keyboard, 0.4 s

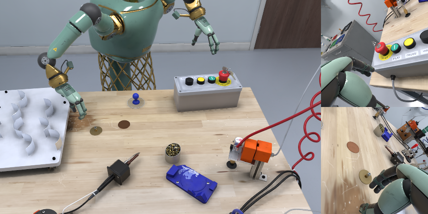R -283 661 727, 0 100 0, 75 0 -67, 32, tips 13 18 104, 18 61 105, 3 62 105. L 175 544 986, 0 100 0, -75 0 67, 81, tips 13 10 103, 18 -89 104, 3 -89 105. Camera 1575, 1 66 75, 100 -1 0

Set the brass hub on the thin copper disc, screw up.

R> d5 s4
